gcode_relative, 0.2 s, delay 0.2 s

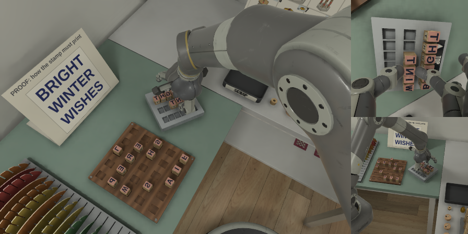R 686 -10 49, 17 -1 -98, 98 -8 17, 18, tips 0 -22 175, 30 95 176, 0 20 178, -30 95 176. Camera 310 263 749, 40 -28 -87, -51 -86 5

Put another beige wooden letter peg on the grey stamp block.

G91 G1 X2.9 Y0.7 Z15.2 A0.4 B4.8 C0.0 S25.3
